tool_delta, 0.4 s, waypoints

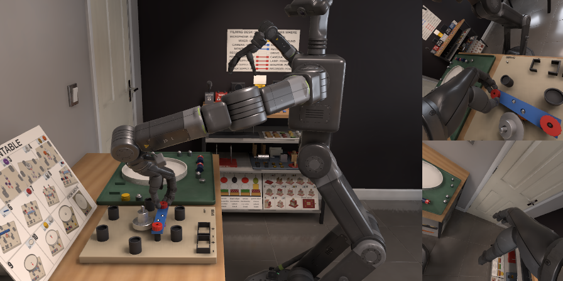R 150 171 1711, 0 100 0, -97 0 24, 96, tips 15 -12 123, 21 106 124, 4 106 125, -13 107 122, -28 104 102. L -132 453 922, 0 100 1, -62 1 -79, 17, tips 14 -30 124, 23 -62 125, 5 -61 125, -10 -43 56, -22 -42 50. Base. Camera 524, 0 28 96, 100 -1 0

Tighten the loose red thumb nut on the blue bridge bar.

R499500500500500500500 L499500500500500537486t501475491i498512496m500511495r500500500l500500500 B500500500
